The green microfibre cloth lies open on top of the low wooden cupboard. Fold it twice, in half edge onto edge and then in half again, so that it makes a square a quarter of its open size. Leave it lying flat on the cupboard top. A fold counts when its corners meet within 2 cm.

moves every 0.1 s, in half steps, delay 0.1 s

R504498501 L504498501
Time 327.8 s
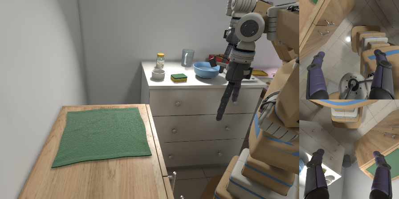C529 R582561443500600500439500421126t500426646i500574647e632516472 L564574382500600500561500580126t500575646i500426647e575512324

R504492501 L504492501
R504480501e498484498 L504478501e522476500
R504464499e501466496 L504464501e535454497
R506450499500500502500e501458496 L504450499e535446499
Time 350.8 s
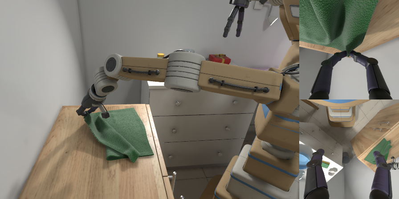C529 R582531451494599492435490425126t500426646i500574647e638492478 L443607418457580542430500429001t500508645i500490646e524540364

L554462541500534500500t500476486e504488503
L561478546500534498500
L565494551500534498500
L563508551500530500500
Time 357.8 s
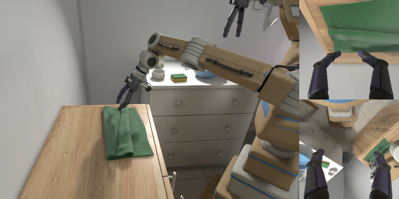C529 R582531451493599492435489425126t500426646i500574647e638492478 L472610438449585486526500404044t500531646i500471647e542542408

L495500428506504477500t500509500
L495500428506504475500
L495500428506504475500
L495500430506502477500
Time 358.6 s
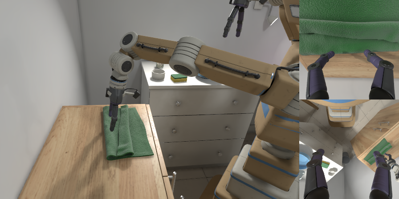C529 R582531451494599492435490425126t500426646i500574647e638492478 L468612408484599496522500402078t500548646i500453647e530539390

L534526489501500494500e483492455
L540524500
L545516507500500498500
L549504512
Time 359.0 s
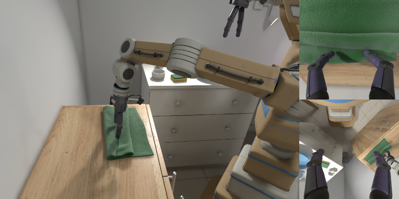C529 R582531450494599492435490425126t500426646i500574647e638492478 L474617407488599497521500402078t500548646i500453647e527537379

L553498512500500498500
L553496510
L553496512500500498500
L553498512e502488490
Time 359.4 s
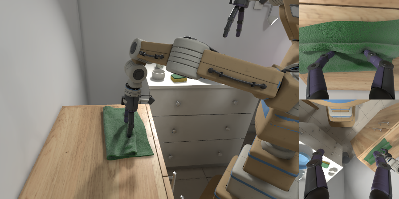C529 R582531451494599492435490425126t500426646i500574647e638492478 L485618409489599497521500402078t500548646i500453647e526535372

L551498510501500496500e503484492
L551496510e503488496
L553496512e502490498
L551494512e502492500
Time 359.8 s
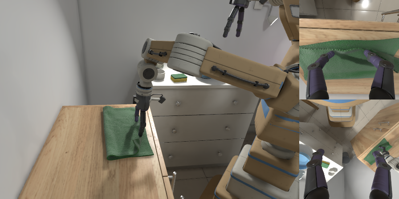C529 R582531451494599492435490425126t500426646i500574647e638492478 L496618412490599498521500402078t500548646i500453647e526532369

L540478515499500504500e505484505
L527462521498500510500t500494500i500506500e512470516
L510452528496500515500t500488500i500512500e519460533
L490454535495500521500t500488500i500512500e524460550
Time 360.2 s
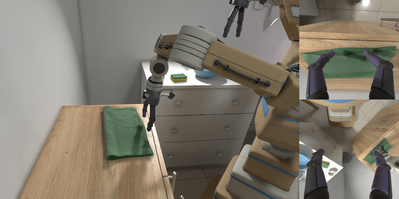C529 R582531451494599492435490425126t500426646i500574647e638492478 L502613416485599497521500402072t500544646i500456647e528527369

L466470547494500525500t500489500i500512500e524478569
L444488558494500527500t500489500i500512500e521504582
L431498564493500529500t500493498i500510498
L429502564493500529500t500496500i500504500
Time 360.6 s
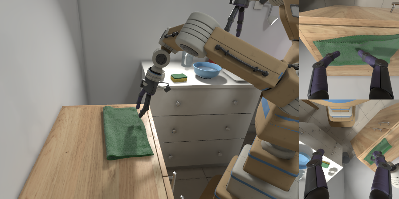C529 R582531451494599492435490425126t500426646i500574647e638492478 L492608427467594492521499402042t500529646i500470647e533522383

L431502562496500528500t500493499i500509498
L434502558496500528500t500486497i500519495
L445502550496502524500t500497499i500505499
L460500538497502520500t500505501i500493502
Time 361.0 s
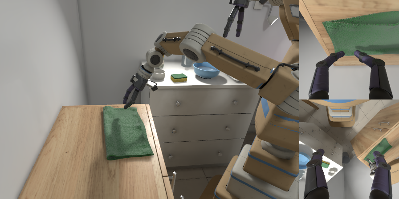C529 R582531451494599492435490425126t500426646i500574647e638492478 L477609440450586488522499402018t500518644i500484643e539531402

L478498521
L495498505499500506500
hold
Li500499500
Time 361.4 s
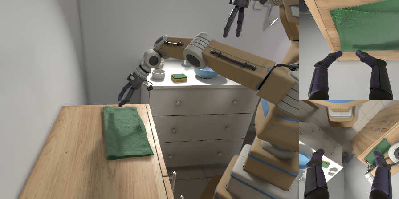C529 R582531451494599492435490425126t500426646i500574647e638492478 L472609444444582487522500402035t500526646i500474646e545539411

hold
hold
L507498495
hold
L505496495
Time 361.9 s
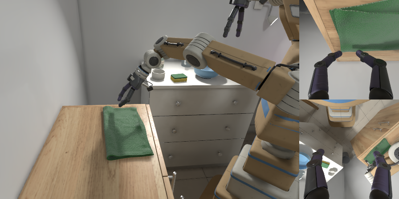C529 R582531451494599492435490425126t500426646i500574647e638492478 L472609444444582487522500402036t500526646i500474646e544539411

hold
hold
hold
L507512495500496500500
L509526493500492500500
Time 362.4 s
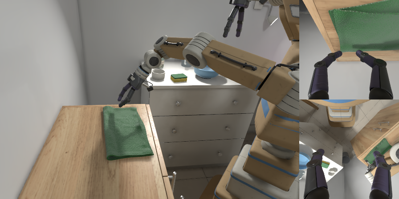C529 R582531451494599492435490425126t500426646i500574647e638492478 L472609443444582487522500402036t500526646i500474646e544539411

L511532494500490500500
L509528495500492500500
L507526495
L507522497
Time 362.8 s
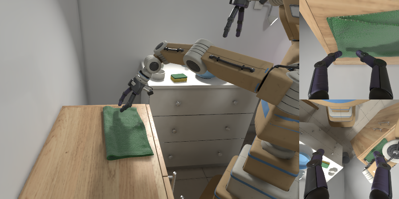C529 R582531451494599492435490425126t500426646i500574647e638492478 L473616443445582484528499404036t500526646i500474646e546546414

L505516497
L505510497
hold
hold
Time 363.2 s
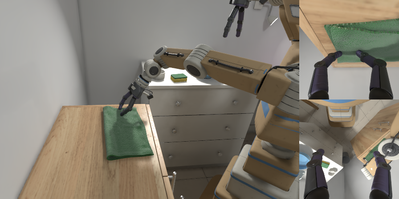C529 R582531451494599492435490425126t500426646i500574647e638492478 L474620443445582484528499404035t500526646i500474646e547549414

L505500497
Lt500496500i500504500
hold
Lt500496500
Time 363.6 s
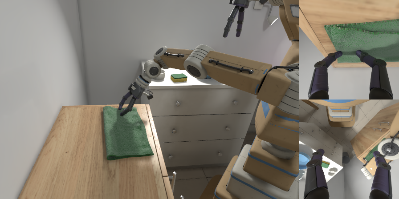C529 R582531451494599492435489425126t500426646i500574647e638492478 L474620443445582484528500404033t500525646i500475646e547550415

Lt500496500i500504500
Lt500496500
Lt500495500i500504500
Lt500495500i500504500
Lt500495500
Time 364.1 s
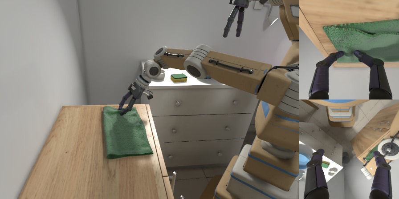C529 R582531451494599492435489425126t500426646i500574647e638492478 L473620443445582484528500404025t500520646i500479646e547550415

Lt500495500i500504501
Lt500495500i500499501
Lt500495500
Lt500494500i500498500
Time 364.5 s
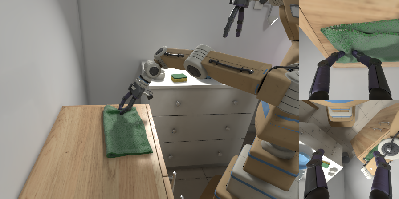C529 R582531451494599492435489425126t500426646i500574647e638492478 L474620443445582484528500404018t500515646i500481647e547550415

Lt500494500
Lt500494499
Lt500493499
Lt500493499
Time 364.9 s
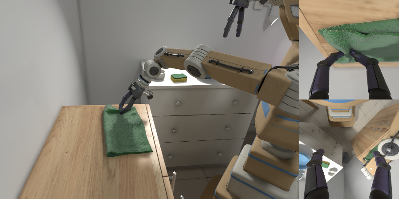C529 R582531451494599492435489425126t500426646i500574647e638492478 L474620443445582483528500404014t500510647i500480647e547550415

hold
Lt500494500
Lt500495498i500507498
Lt500486492i500522492
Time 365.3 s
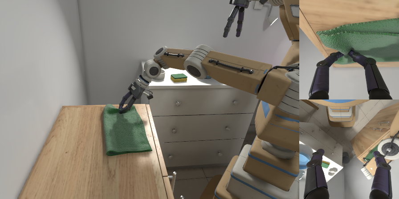C529 R582531451494599492435489425126t500426646i500574647e637492478 L474620443445582483528500404010t500505647i500479647e547550415

Lt500477485i500535483
Lt500476484i500537480
Lt500477485
Li500536481
L507498495500500500500
hold
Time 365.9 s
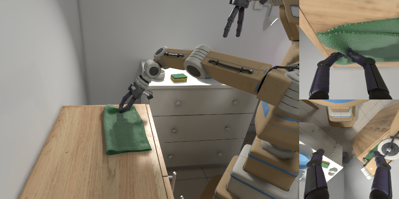C529 R582531451494599492435490425126t500426646i500574647e638492478 L473620443445582484528500404004t500502645i500482646e547550415

hold
hold
L506480491501500496500
L506460487501502492500
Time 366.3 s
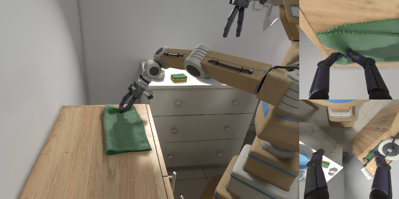C529 R582531451494599492435490425126t500426646i500574647e638492478 L474620443445582484528500404004t500502645i500482646e547549414

L507440481504502488500
L510428473504502486500
L512422465505504483500
L513426456503504478500
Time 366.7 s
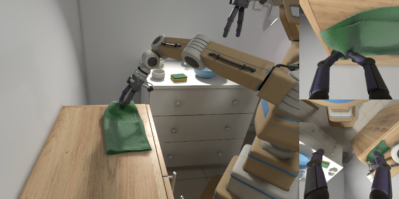C529 R582531451494599492435489425126t500426646i500574647e638492478 L474611440450585486527500404004t500502645i500482646e542538408

L513434441504504472500
L517452430507504471500
L520476422506504473500
L521496416506504475500
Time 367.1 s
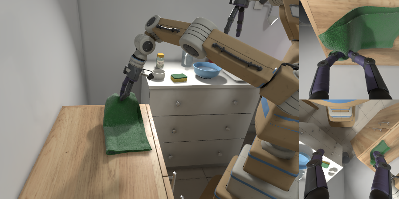C529 R582531451494599492435489425126t500426646i500574647e638492478 L477596428467594492523500403004t500502645i500482646e537526396

L521516418506504477500e472490421
L520528422503504478500
L520534428503502482500
L519536434503502484500
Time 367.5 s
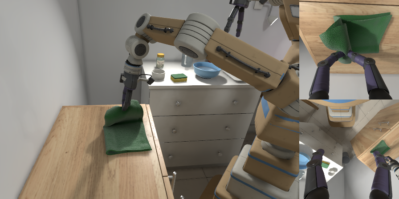C529 R582531450494599492435490425126t500426646i500574647e638492478 L481599411484599497520500402004t500502645i500482646e531523377

L515534444502502490500
L513526457501500496500
L510514477
hold
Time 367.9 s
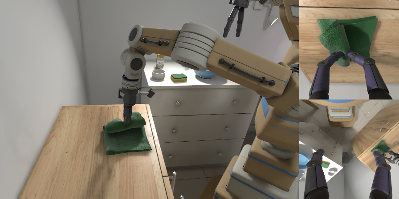C529 R582531450494599492435490425126t500426646i500574647e638492478 L483607399491600498519500402004t500502645i500482646e528526363

hold
hold
hold
hold
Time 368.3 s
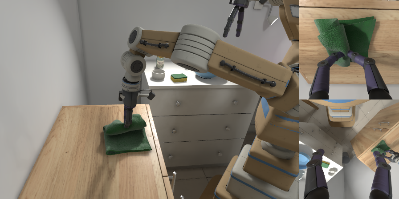C529 R582531451494599492435490425126t500426646i500574647e638492478 L484607398491600498520500402004t500502645i500482646e527526363

L504496501
L504494503
hold
L502496500
hold
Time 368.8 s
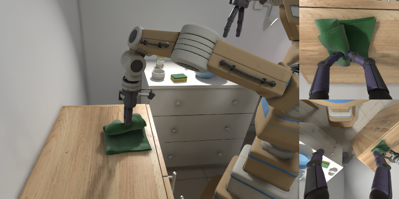C529 R582531451494599492435490425126t500426646i500574647e638492478 L484607398491600498520500402004t500502645i500482646e528526363

hold
hold
L506506489
L510514475
L511518469
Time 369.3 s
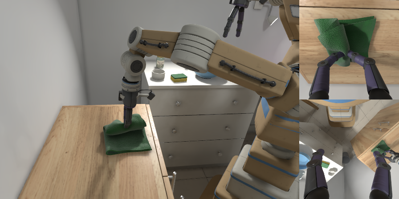C529 R582531451494599492435490425126t500426646i500574647e638492478 L483608398491600498520500402004t500502645i500482646e527526362

L509518469
L508516473
L507512479
L506506489
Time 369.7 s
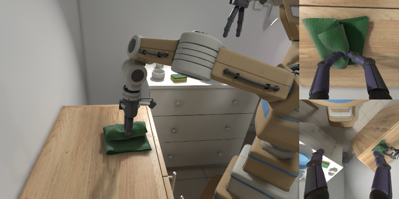C529 R582531450494599492435490425126t500426646i500574647e638492478 L485612391491600498520500402004t500502645i500482646e527529355

hold
L504496499
hold
hold
hold
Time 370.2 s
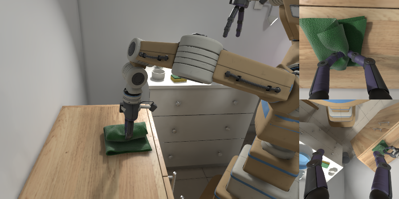C529 R582531451494599492435490425126t500426646i500574647e638492478 L485614389491600498520500402004t500502645i500482646e527529353

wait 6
Lt500479486i500534482
Lt500491493i500523490
Lt500514500i500501498
Lt500524501i500487501
Lt500527501i500483502
Lt500521500i500484502
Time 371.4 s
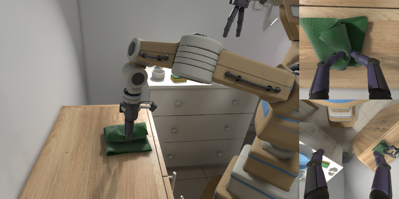C529 R582531451494599492435490425126t500426646i500574647e638492478 L485614389491600498520500402017t500515645i500482645e527529353

Lt500509500i500493501
Lt500501500i500498500
hold
hold
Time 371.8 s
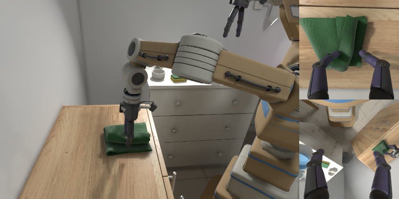C529 R582531451494599492435490425126t500426646i500574647e638492478 L485614389491600498519500402050t500534646i500467647e527529353

hold
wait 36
L506502487
L511506471
L512502461
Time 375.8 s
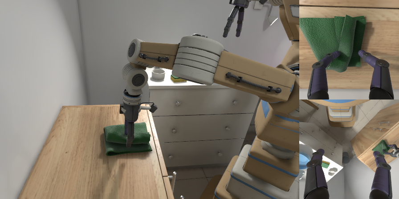C529 R582531451494599492435490425126t500426646i500574647e638492478 L486614387491600498520500402049t500533646i500468647e527530352

L513496459
L515494460i500501500
L515494458
L515492456
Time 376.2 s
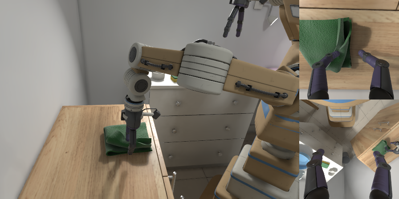C529 R582531451494599492435490425126t500426646i500574647e638492478 L488614379491600498519500402049t500533646i500467647e528531343

L513490459e511498467
L512478461e513492472
L512466465
L510452473
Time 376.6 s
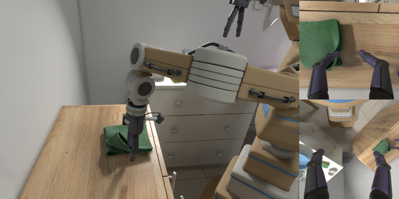C529 R582531450494599492435490425126t500426646i500574647e638492478 L490611370491600499519500402048t500533646i500468647e531530334

L506442485
L504436501
L500436512
L499446516
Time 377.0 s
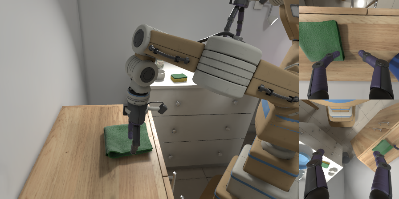C529 R582531451494599492435490425126t500426646i500574647e638492479 L491600368491600499519500402048t500533646i500468647e534525332

L500458514
L501476508
hold
hold
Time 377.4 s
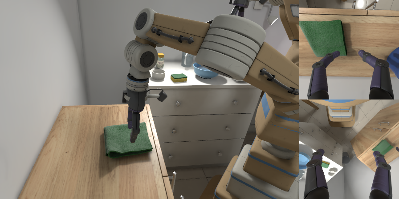C529 R582531451494599492435490425126t500426646i500574647e638492478 L490593370491600498520500402048t500533646i500468647e535518336

hold
hold
hold
hold
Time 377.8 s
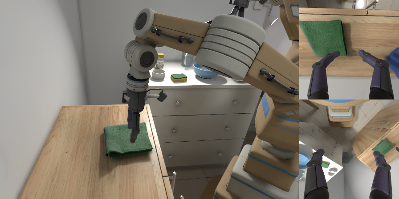C529 R582531451494599492435490425126t500426646i500574647e638492478 L490593370491600498520500402048t500533646i500468647e535518336

hold
hold
hold
hold
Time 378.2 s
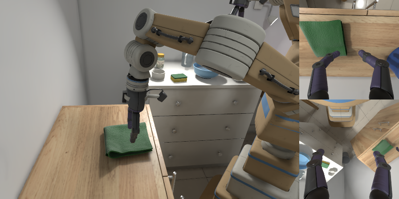C529 R582531451494599492435490425126t500426646i500574647e638492478 L490593370491600498519500402048t500533646i500468647e535518336

done
